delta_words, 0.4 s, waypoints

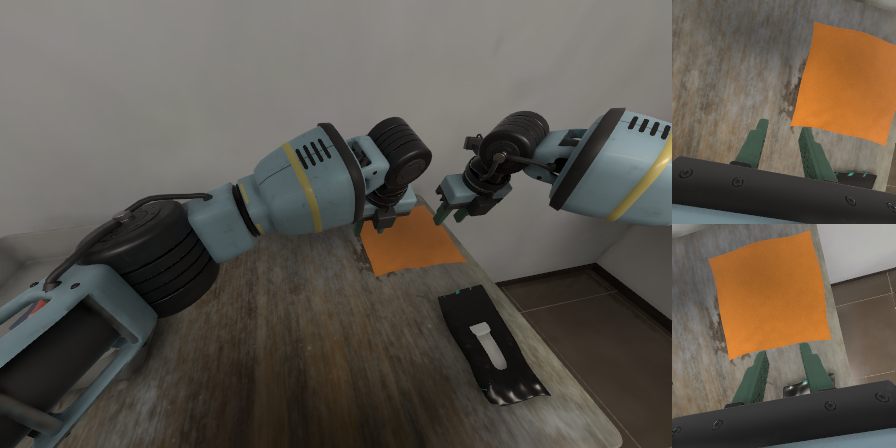R 243 348 434, -7 94 34, 98 0 20, 39. L 67 347 398, -7 94 34, 98 0 20, 39. Base. Head 0 40. Camera 1267, 0 64 76, 100 0 0

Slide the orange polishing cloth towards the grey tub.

R left 1 L left 1 B509461502 E501500
